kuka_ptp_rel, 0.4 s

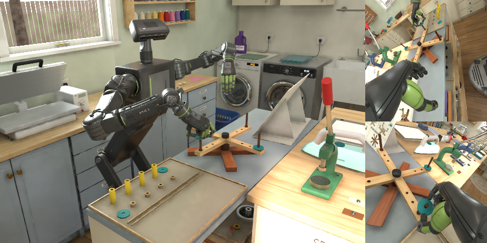R joints 63 62 -50 112 83 -70 24, 474 -212 132, -10 22 -97, 91 42 0, 23, tips 17 20 106, 17 73 108, 6 45 64, -10 42 58, -21 41 52. L joints 102 91 -76 125 121 -77 -24, 317 290 205, -1 0 -100, -46 89 0, 72, tips 15 -3 124, 21 -90 125, 4 -90 126, -12 -91 121, -28 -93 108. Torso joints 405. Base. Camera 1088 -1209 663, -54 76 -36, 82 57 -2

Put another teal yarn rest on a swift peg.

R: PTP_REL {A1 -1.45, A2 0.21, A3 -0.40, A4 0.24, A5 -0.92, A6 1.45, A7 -0.18}
R: GRIP(8.3)
L: GRIP(71.9)
